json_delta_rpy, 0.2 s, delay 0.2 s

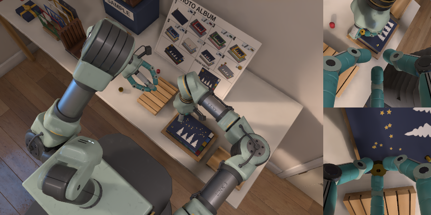R 470 22 859, 0 0 -100, -78 63 0, 16, tips 0 -15 146, 15 8 146, -13 8 146. L 408 139 1035, 17 -73 -67, -38 -67 63, 19, tips 0 18 147, 15 -9 147, -15 -9 147. Base. Camera 84 -161 1802, 33 26 -91, 65 -76 2

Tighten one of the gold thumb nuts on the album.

{"right": {"position": {"x": 0.3, "y": 0.3, "z": 0.1}, "rotation": {"roll": 0.2, "pitch": -0.2, "yaw": -18.3}, "grip": 0.00, "thumb": {"thumb_x": 1.0, "thumb_y": 1.2, "thumb_z": -1.0}, "index": {"index_x": -0.3, "index_y": 1.4, "index_z": -0.1}, "middle": {"middle_x": 0.1, "middle_y": 1.2, "middle_z": 0.0}}}
